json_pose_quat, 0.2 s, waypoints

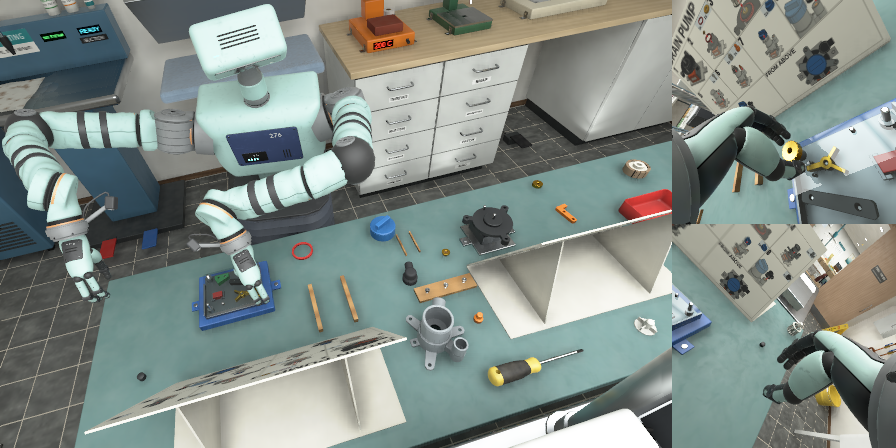R 529 -318 154, 0 0 -100, 99 17 0, 35, tips 12 16 105, 18 63 105, 3 63 106. L 529 -33 59, 0 0 -100, -87 -49 0, 35, tips 13 -15 104, 17 -63 105, 3 -63 105. Base. Camera 973 164 738, -67 0 -74, 9 99 -8
{"right": {"position": [0.529, -0.318, 0.154], "rotation": [0.000, 0.645, 0.764, -0.003], "gripper": 0.035, "thumb": [0.012, 0.016, 0.105], "index": [0.018, 0.063, 0.105], "middle": [0.003, 0.063, 0.106]}, "left": {"position": [0.529, -0.033, 0.059], "rotation": [0.002, 0.864, -0.503, 0.000], "gripper": 0.035, "thumb": [0.013, -0.015, 0.104], "index": [0.017, -0.063, 0.105], "middle": [0.003, -0.063, 0.105]}, "base": [0.000, 0.000, 0.000]}

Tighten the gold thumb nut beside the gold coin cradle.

{"right": {"thumb": [0.013, 0.015, 0.105], "middle": [0.003, 0.064, 0.106]}, "left": {"position": [0.529, -0.034, 0.058], "rotation": [0.001, 0.864, -0.504, -0.001], "gripper": 0.019, "thumb": [0.013, -0.023, 0.104], "index": [0.017, -0.054, 0.105], "middle": [0.003, -0.055, 0.105]}}
